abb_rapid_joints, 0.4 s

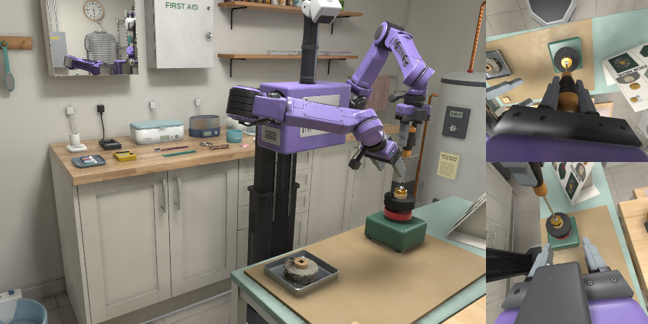R joints 109 51 69 108 -32 -55 -36, 486 -55 307, 1 71 -71, 100 -2 0, 60. L joints 157 5 33 101 2 -75 38, 454 73 367, -1 1 -100, 36 93 1, 30. Torso joints 808. Base. Camera 1137 -1088 657, -77 56 -29, 58 81 2
T_ROB_R: MoveAbsJ [109.3,51.0,69.3,108.2,-32.3,-54.8,-35.7], vmax, fine, tool0;
T_ROB_R: g_MoveTo 59.6;
T_ROB_L: MoveAbsJ [157.2,5.4,33.4,101.2,2.3,-75.4,38.4], vmax, fine, tool0;
T_ROB_L: g_MoveTo 30.0;
Set_torso [808.2];
Set_base [0.0,0.0,0.0];

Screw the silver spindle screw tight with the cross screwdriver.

T_ROB_L: MoveAbsJ [156.8,5.2,33.3,101.4,2.0,-74.7,38.2], vmax, fine, tool0;
T_ROB_L: g_MoveTo 21.2;
